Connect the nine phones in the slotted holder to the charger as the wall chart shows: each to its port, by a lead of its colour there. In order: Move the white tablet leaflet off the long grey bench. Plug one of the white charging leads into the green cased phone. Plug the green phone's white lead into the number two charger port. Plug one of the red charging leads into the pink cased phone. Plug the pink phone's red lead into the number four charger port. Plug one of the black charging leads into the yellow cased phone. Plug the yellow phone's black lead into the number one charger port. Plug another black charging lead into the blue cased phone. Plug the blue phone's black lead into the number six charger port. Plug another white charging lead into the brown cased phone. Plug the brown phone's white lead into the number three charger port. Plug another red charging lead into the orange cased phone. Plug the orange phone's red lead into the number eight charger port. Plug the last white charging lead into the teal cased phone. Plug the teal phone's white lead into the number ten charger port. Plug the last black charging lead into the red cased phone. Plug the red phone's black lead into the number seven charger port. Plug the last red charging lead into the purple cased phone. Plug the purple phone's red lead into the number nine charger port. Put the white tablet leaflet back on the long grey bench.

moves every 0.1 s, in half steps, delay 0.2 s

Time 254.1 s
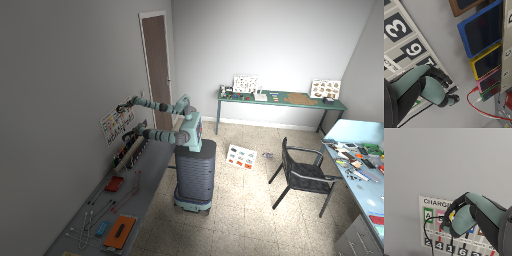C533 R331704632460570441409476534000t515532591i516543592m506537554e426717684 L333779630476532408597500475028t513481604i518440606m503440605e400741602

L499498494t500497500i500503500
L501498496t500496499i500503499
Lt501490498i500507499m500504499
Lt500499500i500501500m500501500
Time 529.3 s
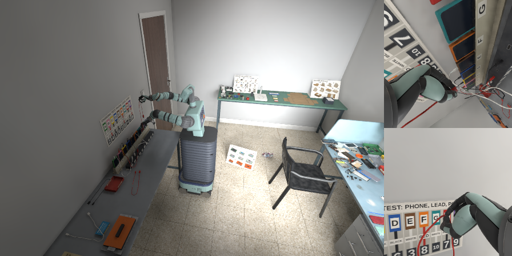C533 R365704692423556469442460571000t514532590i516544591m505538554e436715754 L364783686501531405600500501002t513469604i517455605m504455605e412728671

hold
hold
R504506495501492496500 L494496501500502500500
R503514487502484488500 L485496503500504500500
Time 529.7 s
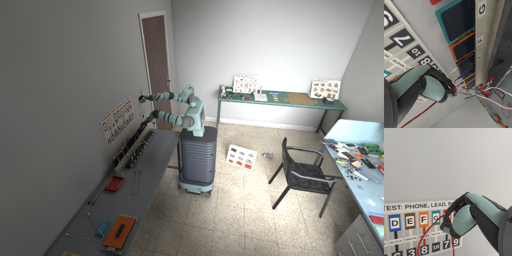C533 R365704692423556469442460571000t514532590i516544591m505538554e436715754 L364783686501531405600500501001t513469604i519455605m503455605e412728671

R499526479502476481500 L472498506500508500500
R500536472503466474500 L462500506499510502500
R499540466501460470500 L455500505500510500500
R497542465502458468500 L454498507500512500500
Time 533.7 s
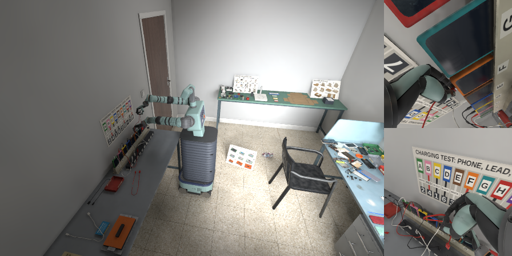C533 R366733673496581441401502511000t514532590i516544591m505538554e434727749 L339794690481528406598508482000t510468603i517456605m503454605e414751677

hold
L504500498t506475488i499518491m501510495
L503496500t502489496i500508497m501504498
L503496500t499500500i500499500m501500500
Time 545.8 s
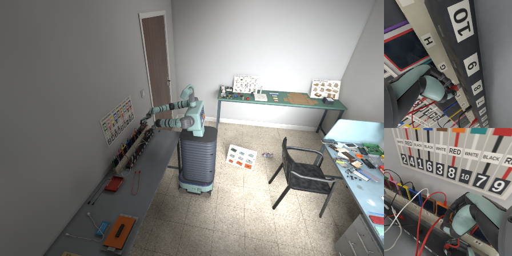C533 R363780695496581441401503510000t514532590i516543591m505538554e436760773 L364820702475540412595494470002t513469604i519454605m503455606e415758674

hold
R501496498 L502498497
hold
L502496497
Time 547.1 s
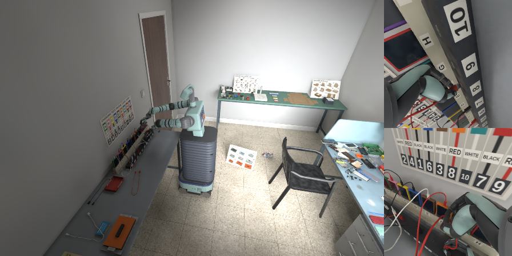C533 R363780695496581441401503510000t514532590i516543591m505538554e436760773 L364821701475540412595494470001t513469604i516453605m501456605e415759674

hold
R501498498
L503504500500500500500
hold
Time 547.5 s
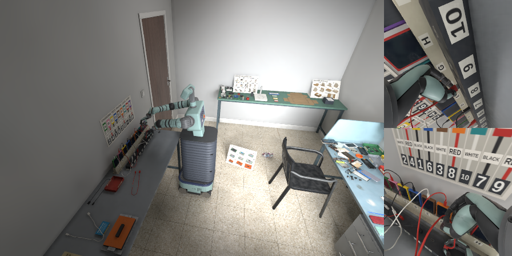C533 R363780695496581441401503510000t514532590i516543591m505538554e436760773 L364822701474540412595497470001t513469604i516453605m501456605e415760674

hold
L504498498
L503492500t504470484i500520489
L503488500
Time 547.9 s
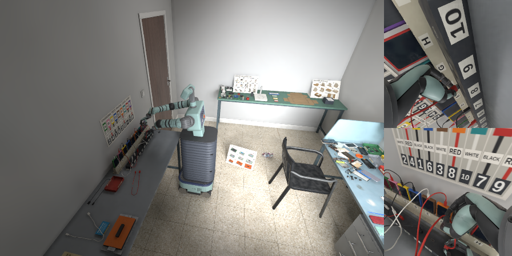C533 R363780695496581441401503510000t514532590i516543591m505538554e436760773 L364822701474539412595497470001t512469604i516453605m501456605e415760674

L503486500
hold
L504492498
hold
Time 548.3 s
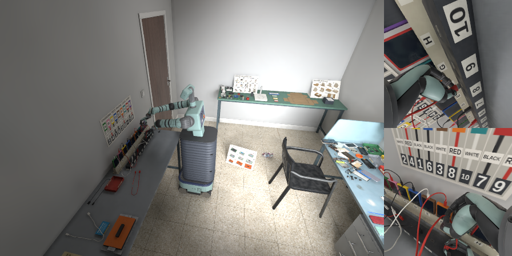C533 R362780694496581441401503510000t514532590i516543591m505538554e436760773 L364820702474540412595497470001t513469604i518454605m501456605e415758674

hold
L502498501499504482500
L503498502499506466500
L503496500500504474500
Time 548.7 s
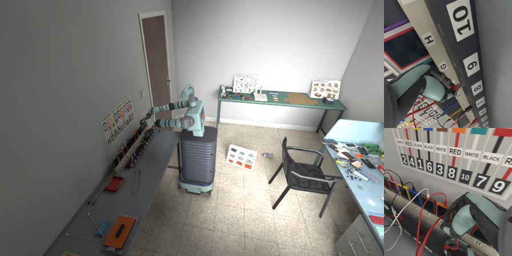C533 R363780695496581441401503510000t514532590i516543591m505538554e436760773 L364820702474540412595495470001t513469604i518454605m501456605e414757673

hold
hold
L503496500t502470484i498519490
hold
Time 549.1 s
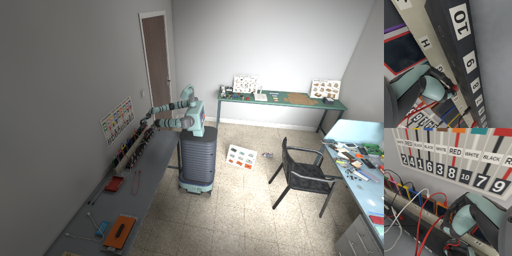C533 R363780694496581441401503510000t514532590i516543591m505538554e436760773 L364820702478543413593481468001t513469604i518454605m501456605e413756672

hold
L504498498500500503500
L505502497
L505504497500500503500
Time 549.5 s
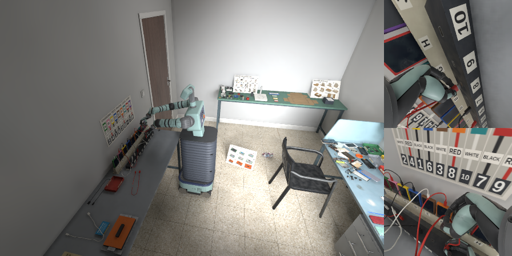C533 R363780695496581441401503510000t514532590i516543591m505538554e436760773 L365820702478543413593481468001t513469604i518454605m501456605e413756672

L504504498
L504506498500500503500
L504506498502500507500
L504506498
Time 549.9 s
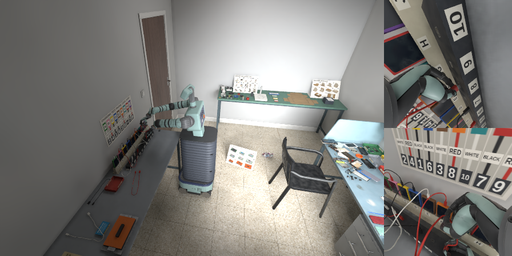C533 R363780694496581441401503510000t514532590i516543591m505538554e436760773 L365821701477543413593483468001t513469604i518454605m501456605e414757672

Lm504513493
hold
hold
L504502498
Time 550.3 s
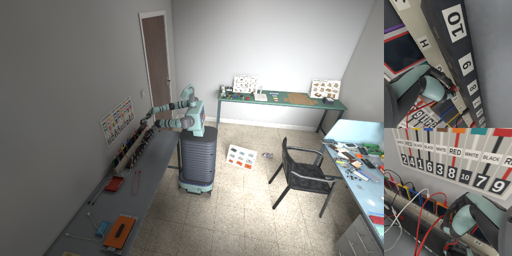C533 R363780695496581441401503510000t514532590i516543591m505538554e436760773 L365822702476543413594486467001t511469604i518454605m501455605e414758672

L504496498
L503490500
L503488500
L503486500
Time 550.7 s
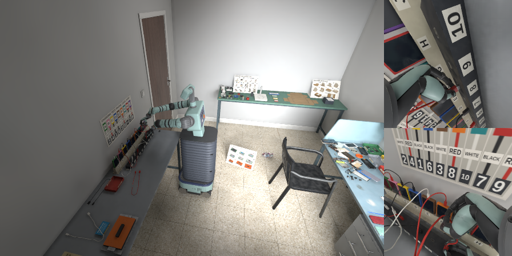C533 R363780694496581441401503510000t514532590i516543591m505538554e436760773 L365822702476543413593486467001t512469604i518454605m501455605e414757672

hold
L504494498
hold
hold
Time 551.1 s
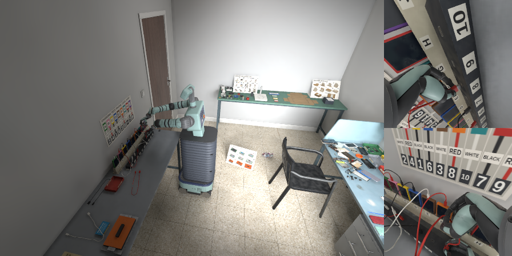C533 R363780694496581441401503510000t514532590i516543591m505538554e436760773 L365820702476543413593486467001t512469604i518454605m501455605e413756671

L502500501500500503500i498520490m504514492
L502502501502500507500
L502504501
L503506500500500503500
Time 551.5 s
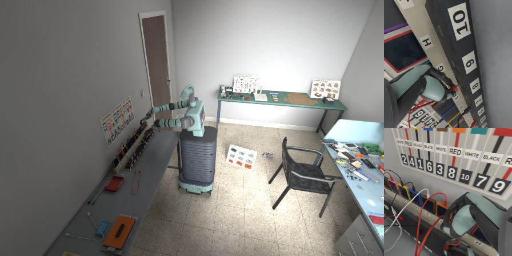C533 R363780694496581441401503510000t514532590i516544591m505538554e436760773 L365821702476543413594487467001t512469604i518454605m501455605e414757672

L504506498501500506500
L504506498502500507500
L504506498
hold
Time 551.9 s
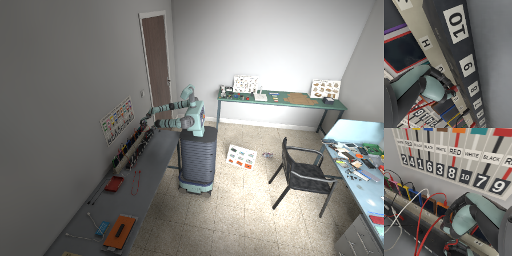C533 R363780695496581441401503510000t514532590i516544591m505538554e436760773 L365822702474543414594492467001t511469604i517454605m502455606e414758672

hold
L503498500
L503492500500500500500
L503490500
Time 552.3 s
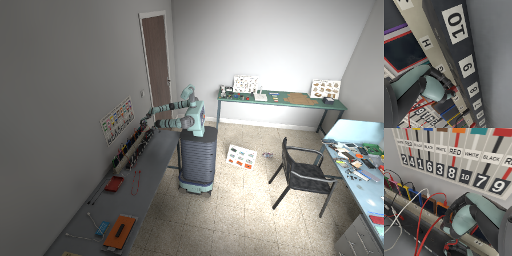C533 R363780695496581441401503510000t514532590i516544591m505538554e436760773 L365822702473543414594493467001t510469604i517454605m502454606e414758672

L503488500
L504488498
hold
hold
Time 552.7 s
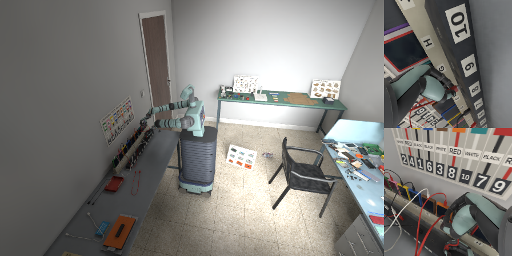C533 R362780694496581441401503510000t514532590i516544591m505538554e436760773 L365821702473543414594493467001t511469604i517454605m502455606e414757672

hold
L500500497
L497502495
hold
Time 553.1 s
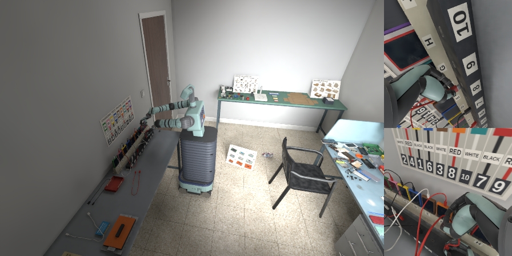C533 R363780695496581441401503510000t514532590i516544591m505538554e436760773 L365820702473543414594493467001t511469604i517454605m502455606e414757672

Lt505471484
L503500500
L503504500500500503500
L504506498501500506500
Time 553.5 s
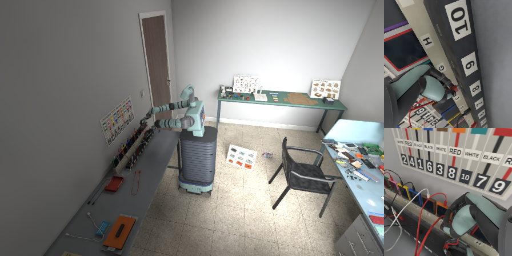C533 R363780694496581441401503510000t514532590i516544591m505538554e436760773 L364821701473543414594493467001t512469604i517454605m502455606e414758671

L504506498502500507500e504504508
hold
L501502498
hold
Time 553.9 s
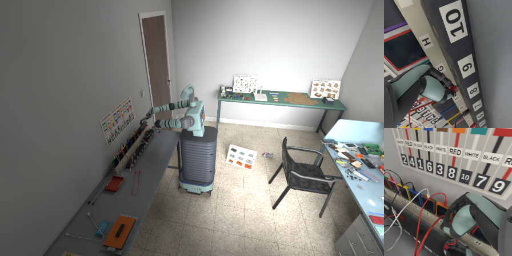C533 R363780695496581441401503510000t514532590i516544591m505538554e436760773 L364822701471542414594497467001t512469604i517454605m502455606e414758672

hold
L502506497
L502508497
L504510495
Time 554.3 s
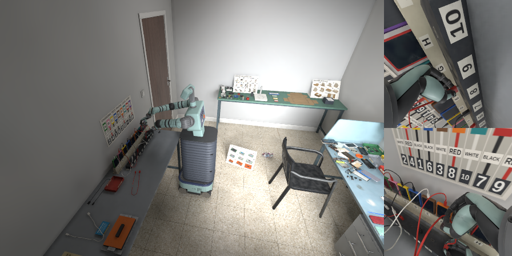C533 R363780695496581441401503510000t514532590i516544591m505538554e436760773 L364823701472542414594497467002t511469604i517455605m502455606e414759673

L504512495
L504514495
L502512494
hold
